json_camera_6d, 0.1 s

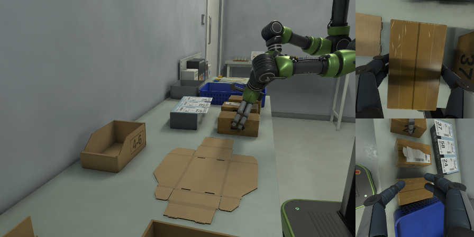R 371 -177 1238, -54 84 -2, -83 -54 12, 39, tips 0 -29 145, 12 28 146, -12 28 146. L 234 7 1048, -33 87 38, 28 -30 91, 87, tips 0 53 145, 12 -51 147, -12 -51 147. Base. Camera 374, -1 -95 -30
{"right": {"position": [0.371, -0.177, 1.238], "rotation": [-0.087, -0.084, -0.993, -0.834, -0.539, 0.118], "gripper": 0.039, "thumb": [0.000, -0.029, 0.145], "index": [0.012, 0.028, 0.146], "middle": [-0.012, 0.028, 0.146]}, "left": {"position": [0.234, 0.007, 1.048], "rotation": [-0.904, -0.402, 0.142, 0.276, -0.299, 0.913], "gripper": 0.087, "thumb": [0.000, 0.053, 0.145], "index": [0.012, -0.051, 0.147], "middle": [-0.012, -0.051, 0.147]}, "base": [0.000, 0.000, 0.000]}

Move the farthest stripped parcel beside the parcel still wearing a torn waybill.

{"right": {"position": [0.371, -0.177, 1.238], "rotation": [-0.087, -0.083, -0.993, -0.834, -0.539, 0.118], "gripper": 0.039, "thumb": [0.000, -0.029, 0.145], "index": [0.012, 0.027, 0.146], "middle": [-0.012, 0.027, 0.146]}, "left": {"position": [0.234, -0.011, 1.042], "rotation": [-0.904, -0.403, 0.142, 0.277, -0.300, 0.913], "gripper": 0.093, "thumb": [0.000, 0.056, 0.145], "index": [0.012, -0.055, 0.147], "middle": [-0.012, -0.055, 0.147]}, "base": [0.000, 0.000, 0.000]}
